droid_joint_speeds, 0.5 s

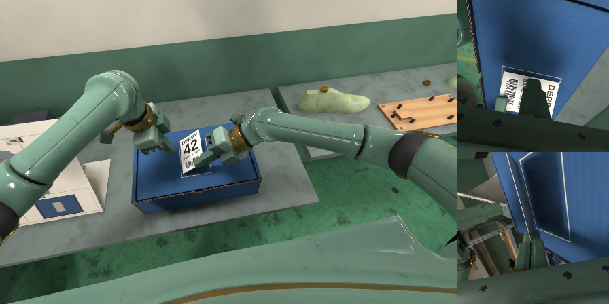R joints 46 35 -72 100 104 -47 52, 389 7 158, 0 83 -56, 0 -56 -83, 0. L joints 48 25 -54 98 98 -115 4, 437 80 178, 0 -26 -97, 100 -1 0, 0. Torso joints 476. Base. Head -12 57. Camera 97 -14 650, 53 -11 -84, -20 -98 0

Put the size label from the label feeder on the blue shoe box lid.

[-0.02, -0.02, 0.00, -0.03, -0.01, 0.01, -0.03, 1.00, 0.00, 0.00, 0.00, 0.00, 0.00, 0.00, 0.00, 0.99, 0.000, 0.000, 0.000, 0.000, 0.00, 0.00]
